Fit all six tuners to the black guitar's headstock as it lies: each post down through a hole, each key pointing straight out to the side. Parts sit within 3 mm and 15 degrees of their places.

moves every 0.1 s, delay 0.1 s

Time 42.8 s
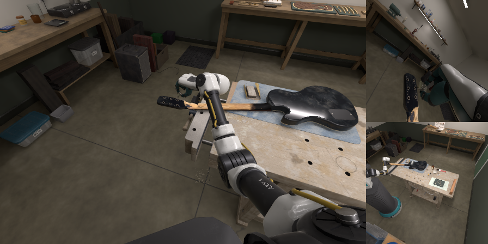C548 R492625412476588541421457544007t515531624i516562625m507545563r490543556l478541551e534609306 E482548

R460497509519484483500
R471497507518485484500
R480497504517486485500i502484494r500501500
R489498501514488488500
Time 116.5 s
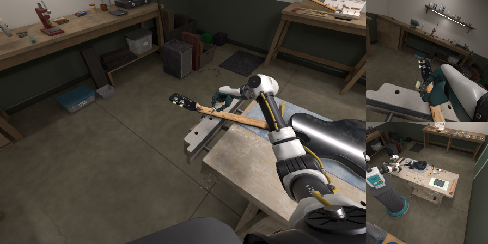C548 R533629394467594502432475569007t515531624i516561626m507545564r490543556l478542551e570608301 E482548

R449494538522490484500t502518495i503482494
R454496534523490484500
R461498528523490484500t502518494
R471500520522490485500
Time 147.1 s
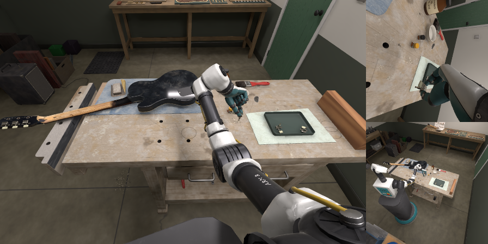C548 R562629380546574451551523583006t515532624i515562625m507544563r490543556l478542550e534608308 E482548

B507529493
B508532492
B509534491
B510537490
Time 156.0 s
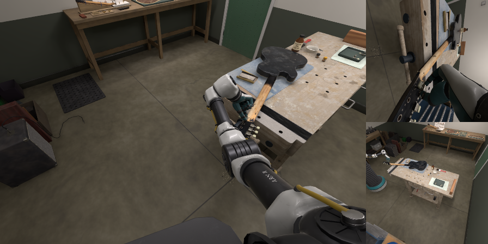C548 R574644388546576454549522585006t516532624i516562625m507544563r490543556l478542550e540606310 E482548

R494504497499497485500
R493504498499496484500t502515495i502485495
R494505497499497486500
R496504498500498491500
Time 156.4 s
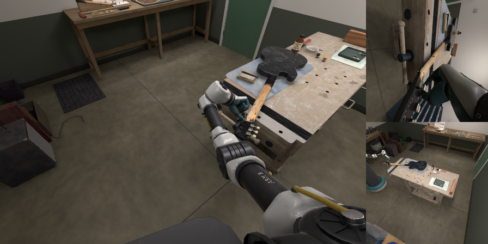C548 R573646388560567455548515586006t516533624i516562625m507544563r490543556l478542550e536607309 E482548

R497503498
R498501498500500501500
R497500498500501504500
R500498499500500499500
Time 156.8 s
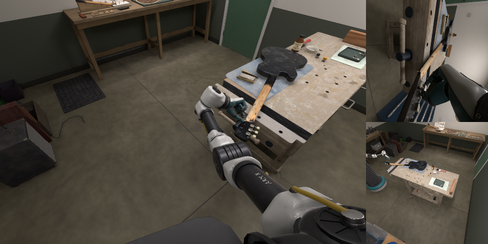C548 R572647388565562456548512587006t515533624i515562625m507544563r490543556l478542550e535607309 E482548

hold
hold
hold
hold
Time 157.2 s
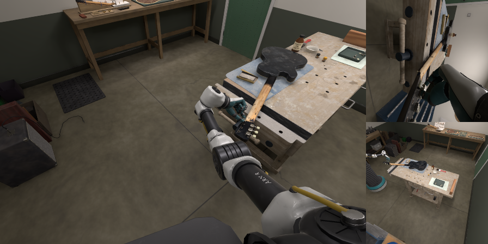C548 R572647388566561456548511587006t515532624i515562625m507544563r490543556l478542550e534607309 E482548

hold
R500497499
R499495499
R499491500
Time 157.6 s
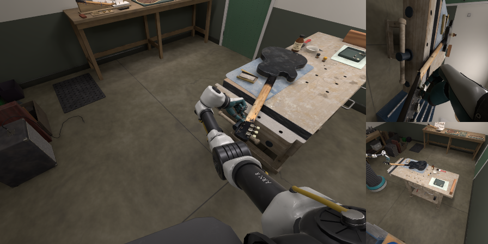C548 R572646388566561456548511587006t515532624i515562625m507544563r490543556l478542550e534607309 E482548

R499489500501500501500
R501488501501502507500
R504489500501503514500
R505491500501504518500
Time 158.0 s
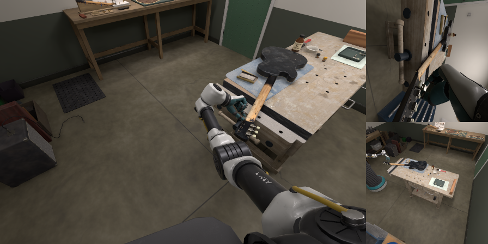C548 R572643388561566455549514586006t517532624i515562625m507544563r490543556l478542550e536606310 E482548

R504494499501503517500
R501495499501502511500
R500496499
hold
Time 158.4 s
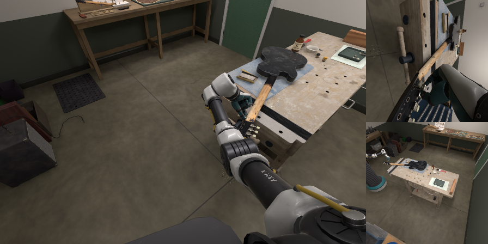C548 R573642389546576454548522585006t517532624i515562625m507544563r490543556l478542550e540605311 E482548

R499498499
hold
R500499498
R502501497499500498500t500515495
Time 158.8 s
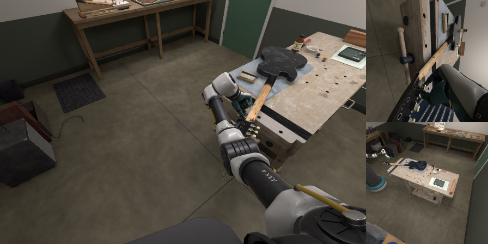C548 R573642389545577454548522585006t517532624i515562625m507544563r490543556l478542550e540605311 E482548

R503502496498500497500
R502502496
R502502496
R501503497500500498500
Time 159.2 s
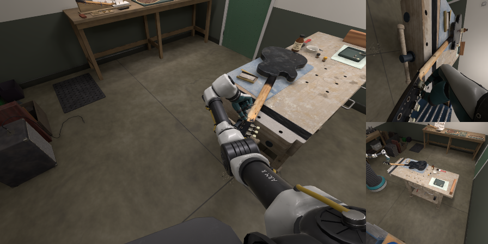C548 R574644388547575453549523584006t516532624i515562625m507544563r490543556l478542550e540605311 E482548

R499503497500500495500
R496503498499498490500
R494503498499497485500
R494504498499496484500
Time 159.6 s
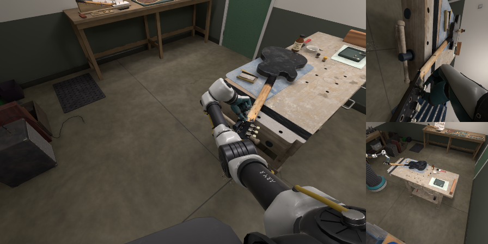C548 R574645387555569453550519585006t516532624i515562625m507544563r490543556l478542550e538606310 E482548

R495505498499497487500
R497504497499498492500
R498502498
R498502498500500501500
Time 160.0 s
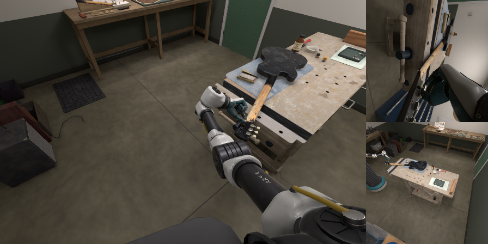C548 R573647387567559454549512586006t515533624i515562625m507544563r490543556l478542550e534606309 E482548

R497500498500501503500
R500498499500500499500
hold
hold
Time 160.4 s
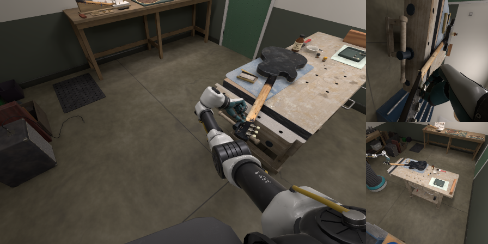C548 R572647387567559454549512586006t515532624i515562625m507544563r490543556l478542550e534606309 E482548

hold
hold
hold
R500498498500500501500
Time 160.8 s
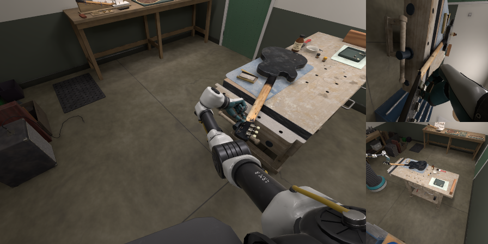C548 R572647387567559454549512586006t515532624i515562625m507544563r490543556l478542550e534606310 E482548

R501497498500501505500
R502497499499502509500
R503498499499503512500
R503499499499503511500
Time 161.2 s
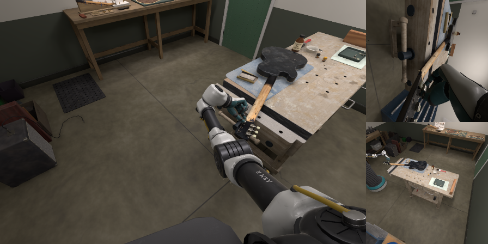C548 R573647387559565452549518585006t515532624i515562625m507544563r490543556l478542550e536605310 E482548

R502501498500502507500
R500502497
R499504497500500501500
R499504497
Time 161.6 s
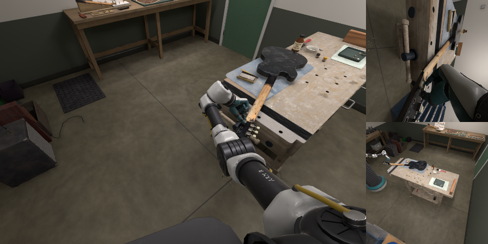C548 R573649387554569451549522584006t515532624i515562625m507544563r490543556l478542550e537605311 E482548

R499503498
hold
hold
R500499498t502512496i502488496
Rt501505499i501495499
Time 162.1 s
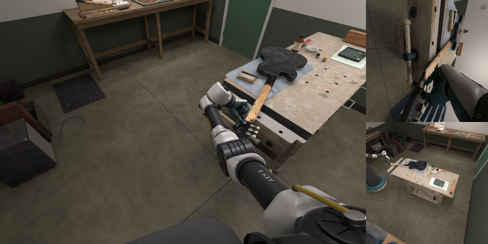C548 R573650387554569451549522584007t515532624i515563625m507544563r490543556l478542550e537605311 E482548

Rt500499500i500501500
Rt500497500i500503500
Rt500497500i500503500
R499498498
hold
R499494499t500499500m500499503r500499502l500499501
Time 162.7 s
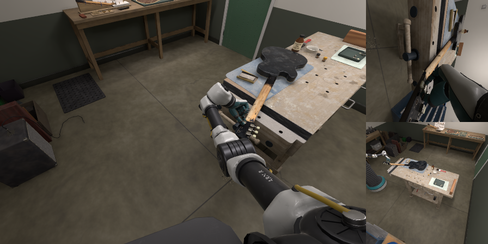C548 R573650386553569451549522584012t515529624i515566625m507544563r490543556l478542550e537605310 E482548

R500489500t500499500m500499506r500498506l501498505
R504480502t500498500m499499508r500499505l500499504
R509473503i500501500r500499503l501498504
R515471503504502502500m500500502r500500502l500499504
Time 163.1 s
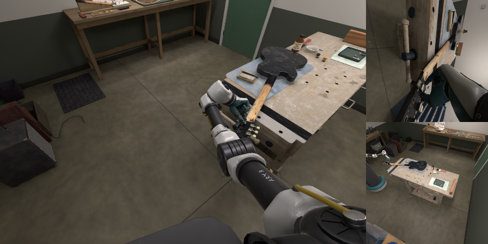C548 R574645387554569451549522584012t515527624i515566625m506543570r490541561l478540555e539604311 E482548

R521473502507505505500t500504500i500496500m500501504r500499505l501499505
R529476500512509508500i500496499m500501503l500500503
R535478499517512510500t500502500i500497500
R541480498520514511500t500503499i500496499
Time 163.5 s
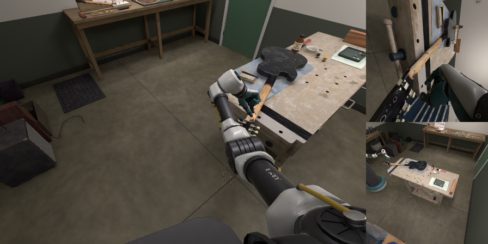C548 R584636389543579456555516582009t515530624i516564625m506544574r490540565l479539559e549604310 E482548

R546481497521515512500t500501500i500499500m500500501
R549485495521515513500t500504499i500496499m500499500
R549488493522515513500t500499501i500501501
R548490493522515513500t500504499i500496499m500500499
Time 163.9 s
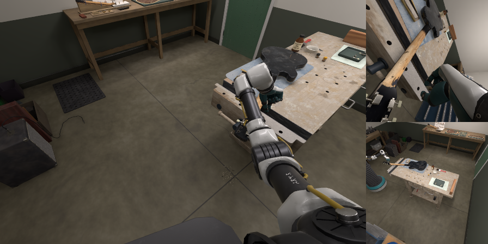C548 R602631389521595475570504572005t515533623i516561625m506543574r490540566l479539559e570604304 E482548

R546492493522515513500t500498501i500502501m500500501
R542495493522515513500
R537496493521515513500
R529497493520514512500
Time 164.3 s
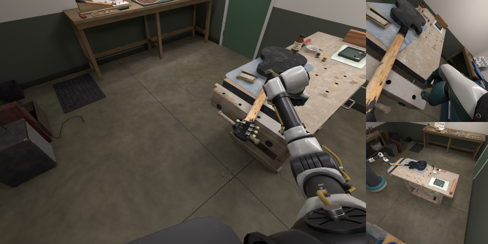C548 R617629388503600500582498557006t515532624i516562625m506543574r490540566l479539559e587601294 E482548

R521498495518513511500
R511499496515511509500
R505499497512509508500
R501499498507505505500
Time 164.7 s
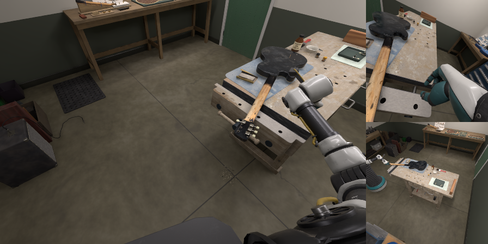C548 R626629387490596525591499541007t515531624i516563626m506543575r490540566l479539559e602593283 E482548

R500499499503502502500
hold
hold
R499498499
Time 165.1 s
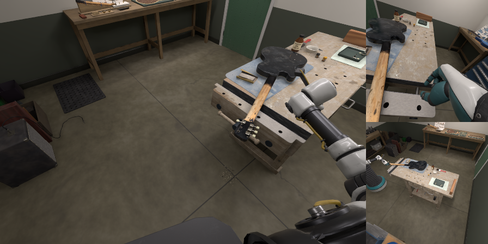C548 R627629387487594532593500537007t515531624i516563626m506543575r490540566l479539559e605591280 E482548

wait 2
B500498500
B499495501
B498493502
B497491502
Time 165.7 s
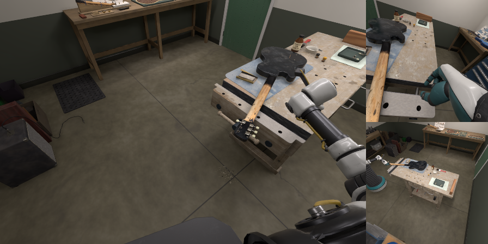C548 R627629387487594532593500537007t515531624i516563626m506543575r490540566l479539559e607591280 E482548

B497488502
B497485503
B496483504
B495482504
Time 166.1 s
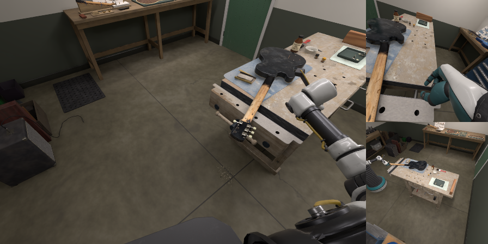C548 R627629387487594532593500537007t515531624i516563626m506543575r490540566l479539559e607591280 E482548

B495480504
B495477505
B494474506
B493472506
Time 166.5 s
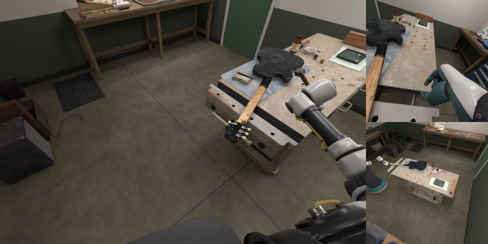C548 R627629387487594532593500537007t515531624i516563626m506543575r490540566l479539559e608591281 E482548

B493471506
B493469506
B492468507
B492466507
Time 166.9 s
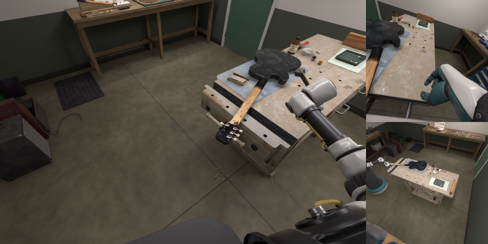C548 R627629387487594532593500537007t515531624i516563626m506543575r490540566l479539559e607591281 E482548

B492465507
B491463508
B491462508
B491461508
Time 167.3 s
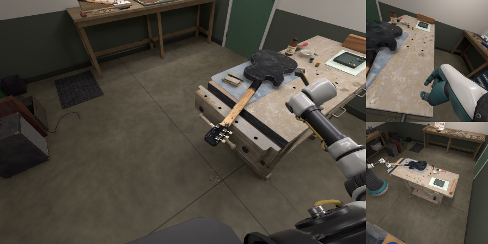C548 R627629387487594532593500537007t515531624i516563626m506543575r490540566l479539559e606591280 E482548

B491460509
B490459509
B490458509
B490457509
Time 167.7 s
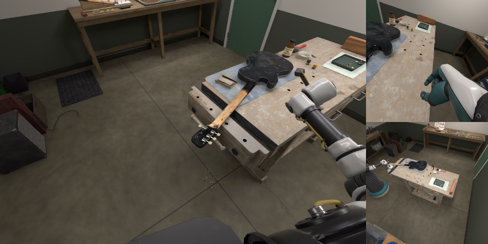C548 R627629387487594532593500537007t515531624i516563626m506543575r490540566l479539559e606591280 E482548

B490458509
B490458509
B490456509
B490457509
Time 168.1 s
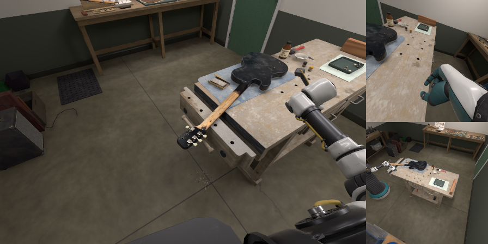C548 R627629387487594532593500537007t515531624i516563626m506543575r490540566l479539559e608591281 E482548

B490457509
B490457509
B490457509
B490458509
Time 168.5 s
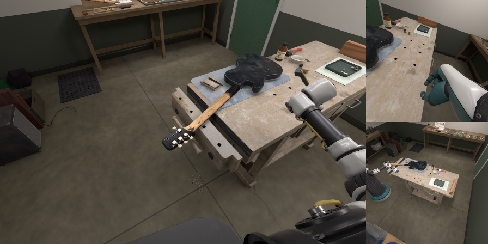C548 R627629387487594532593500537007t515531624i516563626m506543575r490540566l479539559e606591280 E482548

B490459509
B490459509
B491461508
B491462508
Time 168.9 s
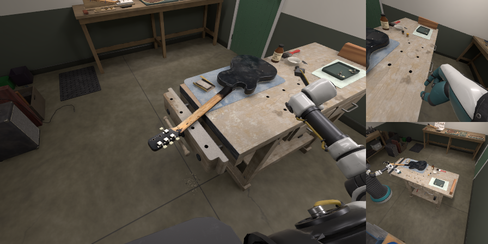C548 R627629387487594532593500537007t515531624i516563626m506543575r490540566l479539559e607591281 E482548

B491463508
B491465507
B492467507
B492467507
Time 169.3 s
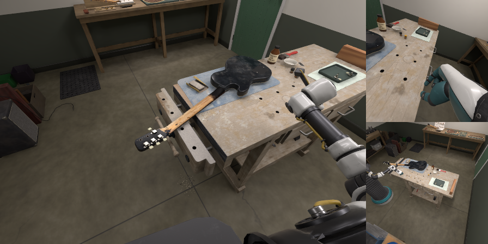C548 R627629387487594532593500537007t515531624i516563626m506543575r490540566l479539559e605590280 E482548

B493469507
B493471506
B494473506
B494475505
